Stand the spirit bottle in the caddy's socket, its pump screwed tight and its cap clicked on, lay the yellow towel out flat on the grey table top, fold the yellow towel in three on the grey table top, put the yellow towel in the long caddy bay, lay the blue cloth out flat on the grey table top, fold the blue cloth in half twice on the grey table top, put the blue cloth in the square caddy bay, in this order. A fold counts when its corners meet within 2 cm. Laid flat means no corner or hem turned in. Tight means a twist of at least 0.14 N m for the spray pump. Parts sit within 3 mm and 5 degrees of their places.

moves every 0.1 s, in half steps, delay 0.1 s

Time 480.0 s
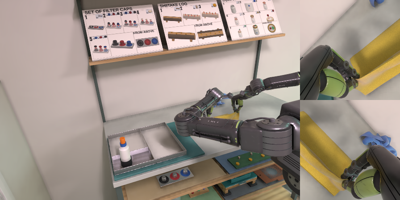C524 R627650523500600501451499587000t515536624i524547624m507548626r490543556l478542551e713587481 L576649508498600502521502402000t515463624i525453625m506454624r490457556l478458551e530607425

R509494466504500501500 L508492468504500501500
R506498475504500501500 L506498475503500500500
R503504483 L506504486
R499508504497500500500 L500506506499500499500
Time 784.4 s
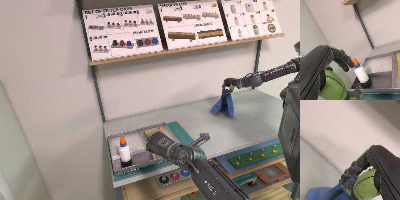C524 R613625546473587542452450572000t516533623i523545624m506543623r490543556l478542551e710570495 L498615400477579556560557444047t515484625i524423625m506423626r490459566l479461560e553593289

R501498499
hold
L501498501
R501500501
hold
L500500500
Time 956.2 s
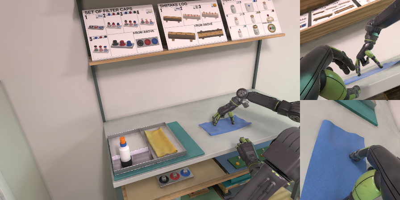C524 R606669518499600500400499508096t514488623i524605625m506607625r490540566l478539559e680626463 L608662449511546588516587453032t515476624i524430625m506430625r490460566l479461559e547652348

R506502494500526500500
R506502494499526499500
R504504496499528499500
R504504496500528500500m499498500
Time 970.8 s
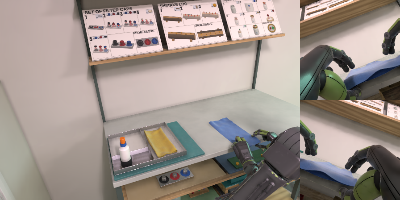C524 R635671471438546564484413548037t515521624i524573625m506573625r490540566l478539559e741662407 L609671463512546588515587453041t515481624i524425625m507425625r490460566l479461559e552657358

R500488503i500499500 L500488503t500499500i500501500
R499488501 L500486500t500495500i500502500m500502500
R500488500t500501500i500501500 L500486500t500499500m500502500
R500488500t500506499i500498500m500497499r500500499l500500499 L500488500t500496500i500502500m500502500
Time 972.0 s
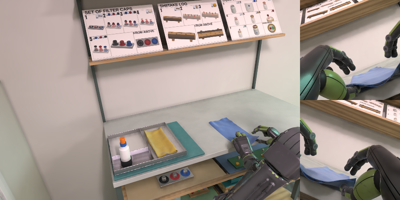C524 R634664472438546564484414548024t516529623i524569625m506567624r490541561l479540555e741661408 L609664464512546588515587453031t515476624i524430625m506431625r490460566l479461559e551656358

R499494504t499495501m500502501 L500494503
Rr500500502l500500502
R500498500 L500498500
Rr500500502
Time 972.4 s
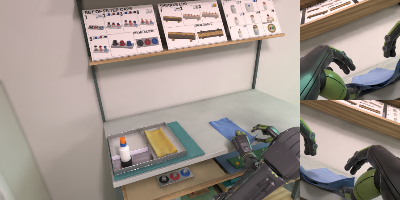C524 R634663474438546564484413547031t515524624i524570625m506569625r490541564l479540558e741662409 L609663465512546588515587453032t515477624i524430625m506430625r490460566l479461559e551656359

Rl500499501
Rr500499501
R500498500497500500500i500499500 L500500500496500499500t500497500m500501500
R500498503490502498500 L499500501490500496500t500493499i500503500m500503499r500500499l500500499
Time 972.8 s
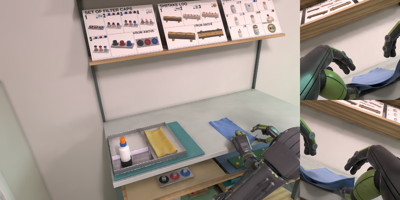C524 R634663474438546564484414548031t515524624i524570625m506570625r490540566l478539560e740662409 L609663465512546588515587452032t515476624i524430625m506430625r490460566l479461559e551656359

R499498504482502495500t500502499i500501500m500498499 L499498504485500493500t500498500i500501500m500501500r500500501l500501500
R499498504476500493500t500507499i500498500m500496499r500500499l501500499 L499500504478500491500t500494498i500504499m500503499r500500499l500500499
R499500504473500492500t500501500i500501500m500499500r500501500l501500500 L499502504472500491500t500501500i500501500m500500501r500500501l500500501
R499502504472500491500t500505499i500497499m500498499r500501499l500500499 L499502504470500490500t500495499i500502500m500502500r500500499l500500499e483486525
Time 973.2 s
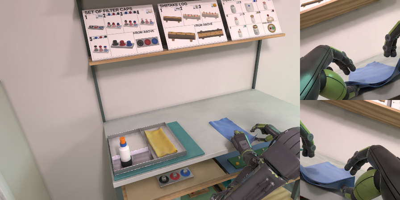C524 R634663475441557557481422560025t515528624i524569625m506567625r490540565l479539559e740661410 L608663465515557581520578441023t515471623i524433625m506432624r490460565l479461559e550655360

R499502504470500490500t500499500i500501500m500501500r500500501l500500501 L500502506470502490500t500502501i500498501m500499501r500500501l500500501
R499502504470500490500t500505499i500497500m500497499r500500499l500500499 L500500506470502492500t500496500i500502500m500503499r500500499l500500499
R500502503472500491500t501510498i499495500m500495499r500500497l500500498 L500500503473500492500t500501501i500501500m500501500r500500501l500500501
R500500503479498493500t501514496i499493498m500493498l501500497 L499500501477500494500t500494499i500505499m500505499r500500498l500500499
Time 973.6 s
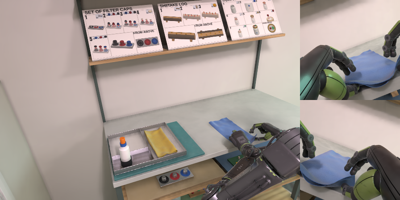C524 R633665475445572543477438575021t515530623i524567625m506566624r490540565l479539559e740659419 L608664466520572567524562426021t515469624i524434625m506434625r490460565l479461559e546652366

R499498501486498494500t500496501i500501500m500502501r500500502l500500501 L499498501485500496500t500503500i500501500m500500501r500500501l500500501
Rt499490503i501502501m500504502r500500502e498492518 Lt500504501i500499501
R501498499497500500500 Li500498501
Rr500500501l500500501 Li500499500
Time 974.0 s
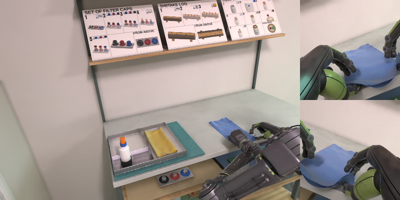C524 R633665475447577536474446580021t515530624i524566625m506565625r490540565l479539559e740657425 L608665466522577560526554420022t515471624i524434626m506434626r490460566l478461560e545650369

Rt500499500
hold
hold
R500498497
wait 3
R500498497t500502500m500499500 L501500496t500496499i500501500m500502499
R501498496t501507499i499497500m500497499r500500499l500500499 Lt500491498i500503499m500504498r500500498l501500499
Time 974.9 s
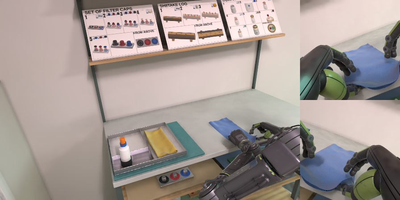C524 R634665475447577535474446580023t515528624i524566625m506566625r490540566l479539560e740657425 L608665466522577560526554420024t515473625i524434625m506434626r490460566l478461560e545650369

R500500494t500501500i499500500m500499500r499500500l501500500 L503500494t500497500i500501500m500501500r500500499l501500500
R501502496t500505499i500497499m500497499r500500499l500500499 L503502494t500494499i500502500m500502500r500500498l500500499
R501502496t500502500i501496500m500496500r500500501l500500501 L503502494t500499501i500503501m500503501r500500501l500500501
R501500496i501497500 Li500504500m500504500
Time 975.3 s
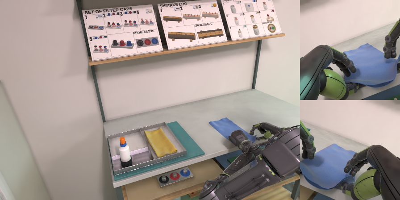C524 R634665474447577535474446580017t515532624i523564625m506564625r490540565l479539559e740657424 L609665465522577560526554420016t515467624i524436625m506436625r490460565l479461559e545651368

Rt500501501i500497501m500497501 Lt500501500i500501500m499500500
Rt500502500i499499500m500499500r500500499l500500499 L501498499t501493498i500504499m500503499r500500499l500500499
Rt501509497i499495498m500496498r500500497l501500498 Lt500500499i501500500m500499500r500500501l500500499
Rt500502499i500498499m500498499r499500500l501500500 Lt500495499i500503499m500503499r500500499
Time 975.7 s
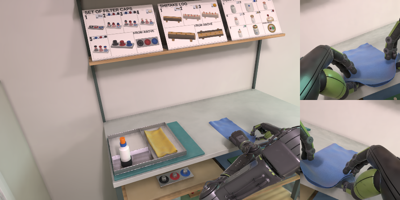C524 R634666474447577535474446580011t515534624i524560626m506560625r490540566l478539560e740657424 L609666465522577560526554420010t515464624i524439625m506439625r490460566l479461560e545651368

Rt500506498i500496499m500496499r500500499l500501499 Lt500492497i499504498m500504498r500500497l500500498
Rt500509497i499495499m500495498r500500497l500500498 Lt501486496i498507498m500507498r500500497l501500497
Rt501511496i499494498m500495498r500500497 Lt501491497i499504499m500504499r500500497
Rr500500497l501501497 Lt501492497i499504499m500504499r500500497l501499497
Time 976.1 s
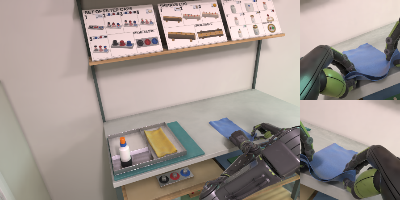C524 R634666474447577535474446580000t516541622i523556624m506556624r490540564l479539558e740657424 L609666465522577560526554420000t516457622i523444624m506443623r490460563l479461557e545651368

Rt501510497m499496499r500500497l501501498 Lt501491497i499505499m499505498
Rl501501498 Lr500500497l500500498
Ri499494498r500501497l500500498 Lr500499497l500500498
Rt501510496m500495497l500500498 Lt501490496i499506498m500505498l500500498
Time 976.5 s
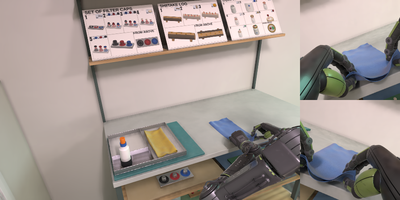C524 R634666474447577535474446580000t516541622i523556624m506555624r490540560l479540555e740657424 L609666465522577560526554420000t515457622i523444625m506444624r490460560l479460554e545651368

Rr500501497l500500498 Lr500499498l500499498
Rl500501498 Lr500499498
Rm500495498r500501498 Lm500505498l500499499
Lr499499499l500499499
Rr499501499l500501499 Lr499499499
Rr499501499 Lt501489496
L500498497r500499499
Rr500501500
Li499507498m500506498
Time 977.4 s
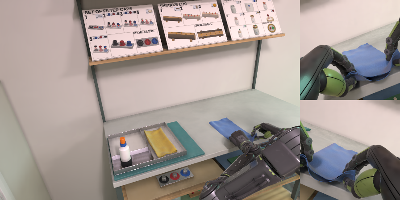C524 R634666474447577535474446580000t516541622i524556624m506555624r490543556l478542551e740657424 L609666465522577560526554420000t516457622i523444625m506445624r490458556l478459551e545651368

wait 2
Lt501488495i499507497m499506497
hold
R501494501 L501494501499500499500
R499486504499500499500 L500486506
R497476511496500499500 L496478510496500499500
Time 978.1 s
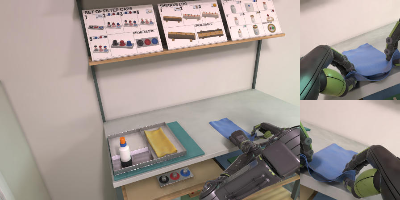C524 R634665474447577535474446580000t516541622i524556624m506555624r490543556l478542551e740657424 L609665465522577559526554420000t516457623i523444625m506445624r490457556l478459551e545651368

R494468517496500499500 L493472515494500500500
R493466521494500497500 L490466521493500498500
R491464522493500498500 L491464525493500498500e487478538
R492462527492500497500 L492466527492500497500
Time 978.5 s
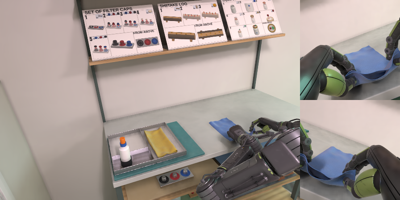C524 R632659478449580532473450582000t516541622i524556624m506555624r490543556l478542551e738655430 L607659469523580556527550418000t516457623i523444625m506445624r490457556l478459551e544648373

R494462528489500497500 L492466527490500496500
R494462531489500497500 L490466530490500496500
R491464531490500496500 L490468532489500497500
R490468532490500496500e478472546 L488472534489500497500
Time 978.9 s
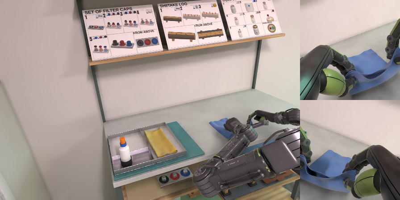C524 R631651485450583526472457586000t516541622i524556624m506555624r490543556l478542551e733651440 L605652475525583550528543414000t516457623i523444625m506445624r490457556l478459551e542643382

R488472534489500497500 L487472535489500497500
R488474537486500497500 L488476537487500496500
R489474541485500496500 L489478538486500494500
R491476542486500494500 L488480539485500496500e501468541
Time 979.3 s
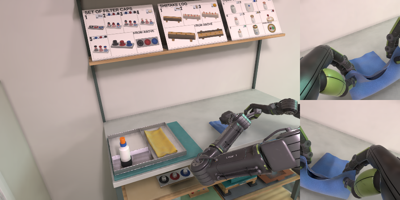C524 R628646492453586517471466590000t516541622i524556624m506555624r490543556l478542551e728646449 L603648483528587542529534410000t516457623i523444625m506445624r490457556l478459551e542638391

R488480542486500494500 L487482541485500496500
R487486541486500497500 L485488542485500496500
R487492541486500497500 L484492541486500497500
R487498544485500496500 L484496541487500496500
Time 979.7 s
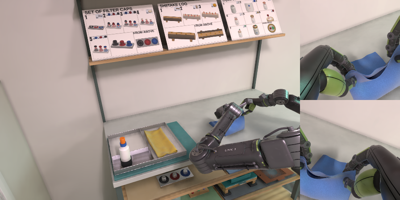C524 R625643501456589508470477593000t516541622i524556624m506555624r490543556l478542551e722640456 L600645492531590531530522407000t516457623i523444625m506445624r490457556l478459551e543632399

R488504545486500494500 L484502541486500494500
R489508544486500494500 L485508542486500494500
R489512541486502494500 L487510541485500496500
R488516539486502497500 L488514539486500497500
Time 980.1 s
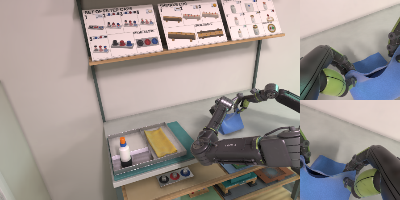C524 R623645511460592497469490595000t516541622i524556624m506555624r490543556l478542551e715636461 L596647501535591521530510405000t516457623i523444625m506445624r490457556l478459551e545629406

R489520538487500496500 L487516535487500496500
R491524534487500496500 L488520534489498497500
R491528531489500497500 L490522532489498497500
R491532531489500497500 L490526530489500497500
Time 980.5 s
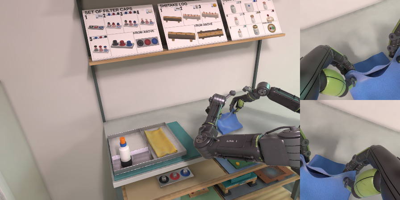C524 R620650519463592487469501595000t516541622i524556624m506555624r490543556l478542551e708633463 L594651509537592511531499405000t516457623i523444625m506445624r490457556l478459551e550626412

R491534528489500497500 L490530524489500497500
R491534522490500496500 L491532520489500497500
R491530520492502497500 L494530517490500496500
R496526515493502498500 L496524513492500497500
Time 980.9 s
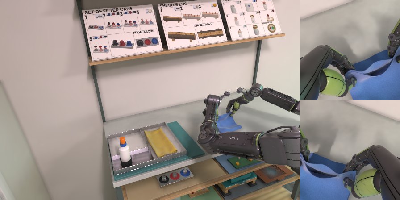C524 R618658525466592479469510595000t516541622i524556624m506555624r490543556l478542551e702631464 L592658515540592503530490405000t516457623i523444625m506445624r490457556l478459551e555625417

R500520511494500497500 L497520508
R500510506 L499510504497498500500
hold
L500498497
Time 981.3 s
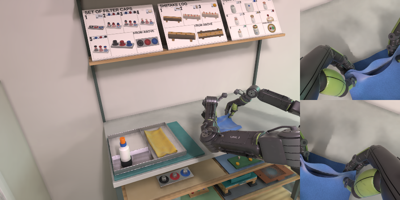C524 R618662527467591476469514594000t516541622i524556624m506555624r490543556l478542551e698630465 L591662517541591499531485406000t516457623i523444625m506445624r490457556l478459551e558625420

hold
L500498497
hold
R501498499
R499500501496500499500 L499500501499502499500
R499502504493500498500 L499504504496502499500
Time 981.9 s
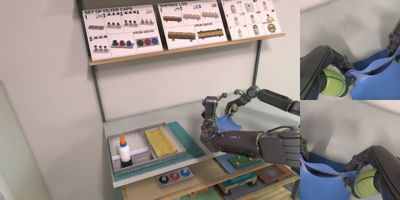C524 R618662527467591476469513594000t516541622i524556624m506555624r490543556l478542551e698630465 L591662516541591500531486406000t516457623i523444625m506445624r490457556l478459551e558625420

R497502506493500498500 L500506506496500499500
R497504506494500497500 L501504504496500499500
R497504506496500499500 L499502504496500499500
R497504503496500499500 L497502503496500499500
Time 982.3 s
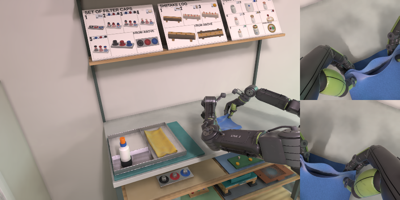C524 R617663529468590471470519593000t516541622i524556624m506555624r490543556l478542551e694627466 L591664518542590496530482406000t516457623i523444625m506445624r490457556l478459551e560624422

hold
hold
hold
hold
R501498501 L500498500
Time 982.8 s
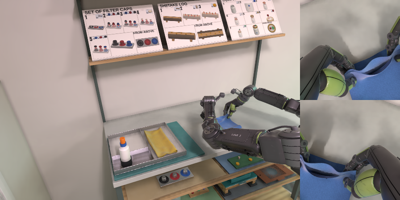C524 R617664529469590470470521593000t516541622i524556624m506555624r490543556l478542551e692626466 L591664518543590494530480407000t516457623i523444625m506445624r490457556l478459551e562623423

R500498506t501509497i499494498m499496498 L499498504t501491497i500505498m500504498r500500501l500500501
R497496508501500501500t500504498i499497499m500499499r500499502l500499501 L500496508501500501500t500501500i500500499m500498500r500501504l500500503
R497496508504500501500t500495501i500503501m500505501r500499504l501499503 L498498510t500510502i500495501m500493501r500502508l501502507
R497496508504500501500t499485502i500511501m500512501r500497507l501498507 L497498508504500501500t499517502i500488501m500487501r500501505l500502504
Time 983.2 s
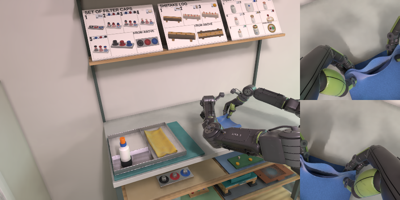C524 R616664531469590470470521593000t516541622i524556624m506555624r490543556l478542551e691625466 L590664520543590495530480407000t516457623i523444624m506445625r490458557l478459552e563623424

R497496508504500501500t499487502i500509501m500509501r500498508l500499504 L497496508507500502500t499512502i501493501m500493501l500501502
R497494506504500501500t499486501i500511500m500511501r500499505 L497496508t500512500i500490500m500491500r500500502l500500502
R499496504506500500500r500500502l500500502 L497496506504500501500t500507500i500494500
Rt500495500r500500501 Lr500500502
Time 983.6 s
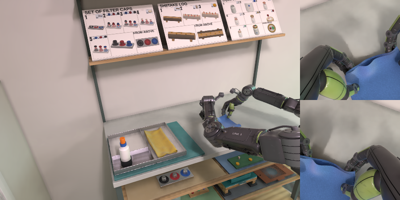C524 R615664533468591473470517594024t515527624i523567625m506566625r490540565l478540556e690625466 L589664522542591497530484406024t515472625i524434625m506434626r490459563l478460557e564622424

Rr500500501 Lr500500502l500500501
Rl500500501
L501498499r500501501
hold
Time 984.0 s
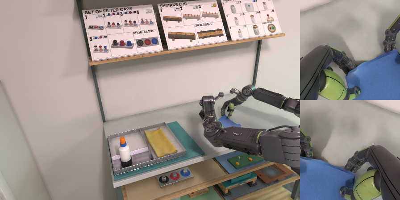C524 R615664534468591474470516594033t515523624i524571625m506571626r490540566l478540559e690625466 L589664523541591499530485406034t515477625i524429625m506429625r490459566l478460559e564622424

hold
Rl501499501
hold
R501496496 L501496496
hold
R501496496
hold
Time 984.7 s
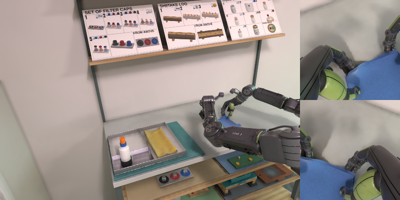C524 R615663533468591474470516594034t515522624i524571625m506571626r490540566l479539560e690625466 L589664523541591499530485406034t515478625i524429625m506429625r490460566l478460559e564622424

hold
R499494504504500501500 L499494504504500501500
R496490510510500504500 L497488508510500502500
R496484507514500506500 L497482508515500504500e490498496
R500480503517500506500 L496480504517500506500
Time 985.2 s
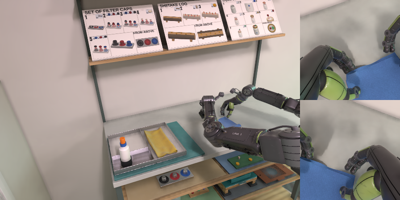C524 R615662535466591478469511595034t515522624i524571625m506571626r490540566l479539560e691625466 L589663525541591503530490405034t515478625i524429625m506429625r490460566l478460559e564622424

R501476499520500506500 L496474499518500507500
R506474497520500506500 L497472494520500506500
R509472494517500506500e530510499 L497470491518500505500
R510468496517500506500 L496470490515500504500
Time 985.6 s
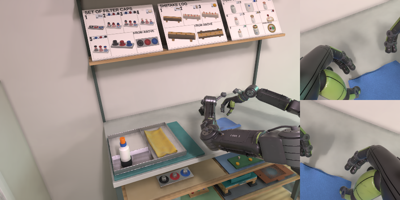C524 R615658536462592491469497595034t515522624i524571625m506571626r490540566l479539560e696628465 L588658525536592516530504405034t515478625i524429625m506429625r490460566l478460559e559623421

R509472494514500506500 L497472491514500503500
R506478494510500504500 L499478493511500503500
R504486496 L499488493
hold
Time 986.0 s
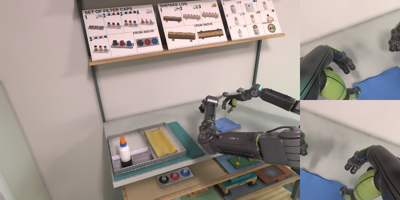C524 R616652536459591500470487594034t515522624i524571625m506571626r490540566l479539560e702630465 L587653524533591524530514406034t515478625i524429625m506429625r490460566l478460559e555625417

hold
hold
hold
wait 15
R511496489506500500500 L503496497500506503500t500501500i500499500m500498500
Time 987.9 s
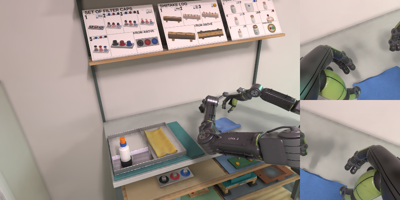C524 R616652535459591499469487594034t515522624i524571625m506571626r490540566l479539560e702630465 L587653524533591524530514406034t515478625i524429625m506429625r490460566l478460559e554625417

R524494476510500499500 L501496496498512507500t500504500i500495500m500495500
R539492465513500499500 L506496494496518510500
R545490454516498499500 L507498493494524511500t500505500i500496500m500496500
R548492443518498496500 L510498493494528514500t500505500i500496500m500496500
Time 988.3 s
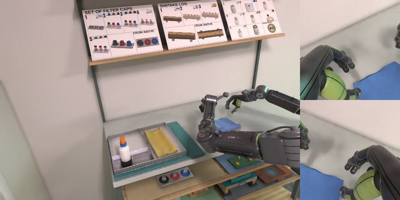C524 R622651530460591507469480593034t515522624i524571625m506571626r490540566l479539560e709633463 L587653523531593518519513403042t515481625i524425625m506425625r490460566l478460559e554623418

R543492436520498497500 L513500493493530515500t500505500i500496500m500496500
R538496430524500499500e564528463 L516504493494530517500t500506500i500494500m500494500
R532502424528500500500 L518506493497530514500
R530506416532500502500 L523512492497532514500t500506500i500494500m500494500
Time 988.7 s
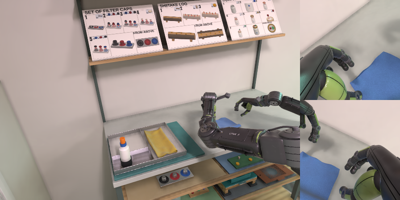C524 R631650517461589522469464588034t515522624i524571625m506571626r490540566l479539560e723640456 L590654522522597508496509401054t515487625i524419626m506419625r490460566l478460559e556620421

R528506411532502502500 L530514493500532514500
R528508411534502503500 L533518493500532514500t501506500i500495500m500495500
R527512413534502503500e542540423 L531520495500530514500t501505500i500495500m500495500
R523514411532504502500 L527518496498530513500t500505500
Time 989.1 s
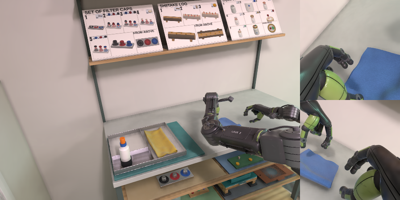C524 R638652499459580544471443577034t515522624i524571625m506571626r490540566l479539560e734649442 L596658521513599503471507404066t515493625i524413626m506413625r490460566l478460559e560619424

R517514411531504503500 L523516498500526511500m500497500
R508516414528504503500e513538413 L520514497501522510500i500499500
R501520415525506503500m500501500 L518514496501518507500
R494524414523506503500i500501500 L514514497501516504500
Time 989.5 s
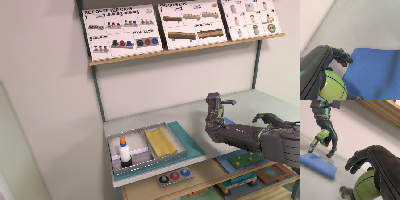C524 R641654482459567562474427563034t515522624i524571625m506571626r490540566l479539560e740657423 L601662521505600501454503411073t515497625i524410626m506409625r490460566l478460559e565619427

R489526414523506503500t500499500e490528412 L514514497501516504500
R486526419523506503500 L511510497501516504500
R484526429520506503500 L510508499501514504500
R485520442515504504500 L504506499501510504500
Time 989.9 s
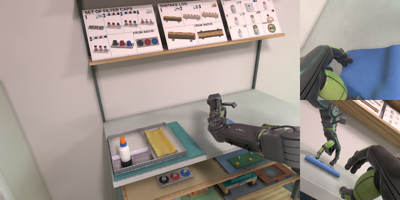C524 R639660464461556573479417552035t515522624i524572625m506572626r490540566l479539560e739663404 L603665520502600501443502418073t515497625i524410626m506409625r490460566l478460559e569619428

R489512457511502503500 L504504499500508503500
R495506477
R499502493503500500500
hold
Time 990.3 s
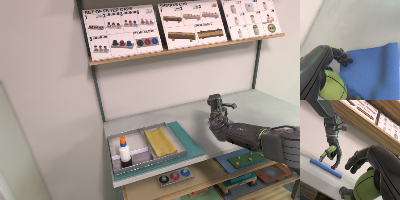C524 R637662457461550578481413546035t514522624i524572625m506572626r490540566l479539560e737665396 L604666521501600501439501421073t515497625i524410626m506409625r490460566l478460559e571619429

hold
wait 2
L500500497
hold
L500502497
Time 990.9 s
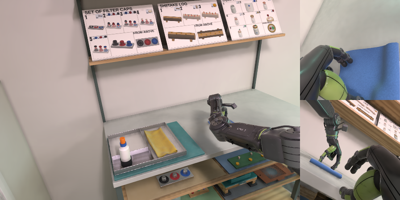C524 R637662457461549578481413546035t514522624i524572625m506572626r490540566l479539560e737665397 L604666521501600501440501420073t515497625i524410626m506409625r490460566l478460559e571619429

L500502497
L500502497
L500502497
hold
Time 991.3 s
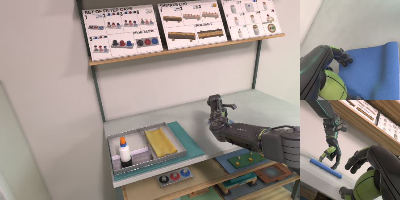C524 R637662457461549578481413546035t514522624i524572625m506572626r490540566l479539560e737665397 L604667520501600501440501420073t515497625i524410626m506409625r490460566l478460559e571619429

L499502499
L500502500
L501502499
Lt500498500i500501500m500502500
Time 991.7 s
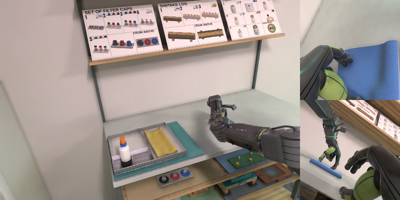C524 R637662457461549578481413546035t514522624i524572625m506572626r490540566l479539560e737665397 L604668521501600501440501420073t515497625i524410626m506409625r490460566l478460559e571620429

L500502497t501493500i500503500m500504500r500500498l501500499
Lt501490500i500505500m500505500r500500497l501500497
Lt500492500m500505500r500500497
Lt500495500i500503500m500504500r500500497l500500498
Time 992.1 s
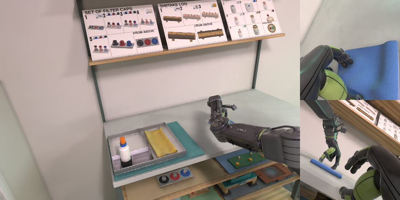C524 R637662457461549578481413546035t514522624i524572625m506572626r490540566l479539560e737665397 L604668521501600501440502420064t515492625i524413626m506412625r490460564l479460557e571620429

Li500503500m500504500r500500497l500500498
Lt500499500r500499498l500499498
Ll500499499
Lr500499501l500500501
Ll500501502
